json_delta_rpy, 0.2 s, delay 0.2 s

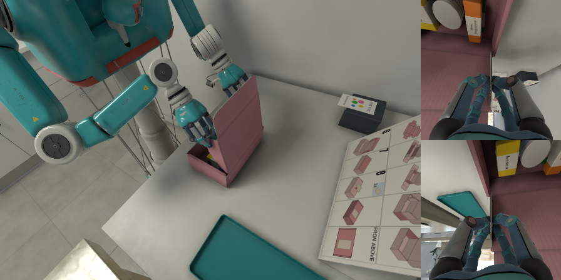R 473 -96 181, 60 -7 -80, 67 59 45, 1, tips 0 -6 122, 8 0 122, 0 8 122, -6 0 123. L 473 111 180, 59 6 -80, -66 60 -44, 1, tips 0 7 122, 7 0 122, 0 -7 123, -7 0 122. Base. Camera 719 -349 605, -45 47 -76, 80 59 -11

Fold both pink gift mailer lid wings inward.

{"right": {"position": {"x": -0.8, "y": -0.3, "z": -1.1}, "rotation": {"roll": 0.1, "pitch": -0.5, "yaw": 0.1}, "grip": 0.00, "ring": {"ring_x": 0.0, "ring_y": -1.0, "ring_z": 0.1}}, "left": {"position": {"x": -1.2, "y": 0.2, "z": -0.5}, "rotation": {"roll": 0.0, "pitch": -0.5, "yaw": -0.2}, "grip": 0.00}}
